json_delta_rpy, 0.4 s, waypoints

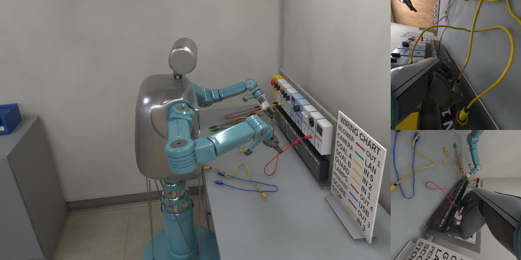R 442 -335 228, 67 1 -75, -1 100 0, 12, tips 18 28 106, 17 66 107, 7 43 74. L 589 294 70, 57 -2 -82, 2 100 -1, 2, tips 18 -35 107, 19 -58 108, 6 -45 62. Base. Camera 82 -1511 921, 3 90 -44, 99 -8 -9

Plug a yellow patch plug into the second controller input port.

{"right": {"position": {"x": 0.1, "y": -0.1, "z": -0.1}, "thumb": {"thumb_x": -0.1, "thumb_y": -0.1, "thumb_z": 0.0}, "index": {"index_x": 0.0, "index_y": -0.2, "index_z": -0.1}, "middle": {"middle_x": -0.8, "middle_y": 0.7, "middle_z": 0.2}}, "left": {"position": {"x": 6.7, "y": 0.0, "z": 0.8}, "rotation": {"roll": 0.0, "pitch": -0.1, "yaw": 0.1}, "grip": 0.00, "thumb": {"thumb_x": 0.9, "thumb_y": -7.9, "thumb_z": -3.9}, "index": {"index_x": 0.9, "index_y": 7.0, "index_z": -4.0}, "middle": {"middle_x": 0.0, "middle_y": 0.8, "middle_z": 0.5}}}
